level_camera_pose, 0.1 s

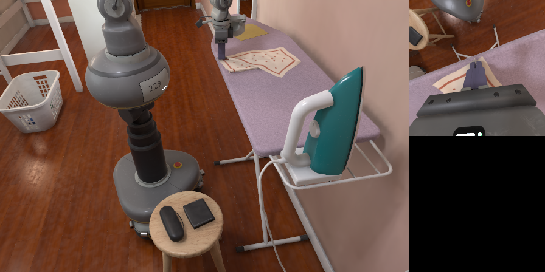R 43 549 1152, 0 100 0, 4 0 100, 2. Camera 1449, -3 65 76, 100 5 0
R511637538500600500504500600002

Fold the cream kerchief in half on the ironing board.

R511637538500600500504500600014
